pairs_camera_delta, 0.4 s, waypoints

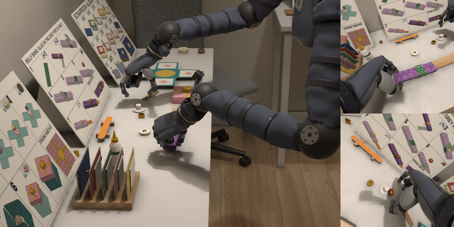R -102 -63 1834, 3 91 41, -100 4 -3, 38, tips 16 11 115, 15 85 120, 6 44 74, -10 40 66, -22 39 59. L 1 79 1561, 10 65 75, 99 -4 -10, 16, tips 14 -26 124, 15 -69 125, 6 -45 63, -10 -43 56, -22 -42 51. Camera 740, -3 -91 -41

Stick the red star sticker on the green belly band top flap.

R: position x=-1 y=+9 z=+7 rotation rx=+0.0 ry=+2.3 rz=+1.0 grip=-15 thumb thumb_x=+1 thumb_y=+10 thumb_z=-9 index index_x=+1 index_y=-11 index_z=-13 middle middle_x=+0 middle_y=+0 middle_z=+0 ring ring_x=+0 ring_y=+0 ring_z=+0 little little_x=+0 little_y=+0 little_z=+0 | L: position x=+0 y=+0 z=+0 grip=-15 thumb thumb_x=+0 thumb_y=-7 thumb_z=-2 index index_x=+1 index_y=+7 index_z=-1 middle middle_x=+0 middle_y=+1 middle_z=+0 ring ring_x=+0 ring_y=+0 ring_z=+0 little little_x=+1 little_y=+1 little_z=+1
